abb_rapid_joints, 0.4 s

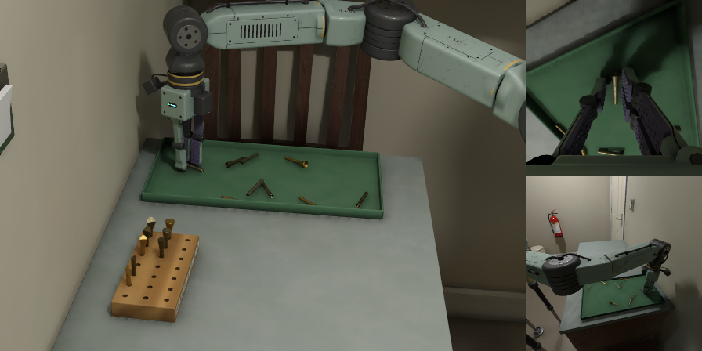R joints 47 98 -94 66 99 -90 -137, 847 -153 28, 0 0 -100, -41 -91 0, 20. Torso joints 604. Base. Camera 635 1270 790, 4 -87 -49, -100 -7 4
MoveAbsJ [47.0,98.0,-93.9,66.3,98.8,-89.8,-136.6], vmax, fine, tool0;
g_MoveTo 20.1;
Set_torso [603.7];
Set_base [0.0,0.0,0.0];

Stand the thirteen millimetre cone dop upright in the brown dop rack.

MoveAbsJ [47.2,97.5,-94.1,66.8,98.3,-89.3,-136.4], vmax, fine, tool0;
Set_base [0.1,-0.1,0.0];
